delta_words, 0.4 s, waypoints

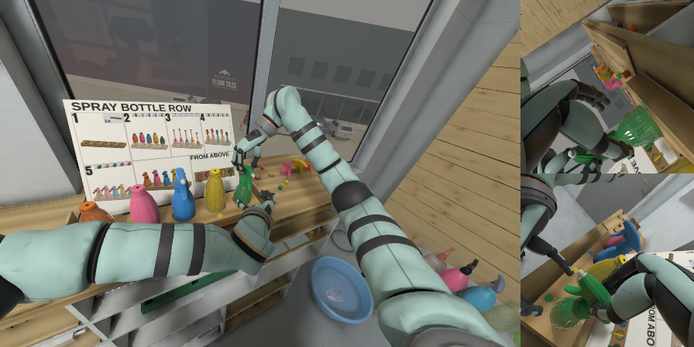R -4 265 414, 0 100 0, -88 0 -48, 14, tips 12 19 104, 17 45 106, 4 45 105. L 25 331 370, -46 29 84, -88 -1 -48, 65, tips 12 0 104, 18 -78 105, 3 -78 106. Base. Head -31 19. Camera 415, 8 55 83, 99 -15 0

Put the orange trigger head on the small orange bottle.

R down 1 tipaway 0 open 3t500499500i500502500m500501500 L right 0 open 1t500500500i500500500m500500500 B500500500
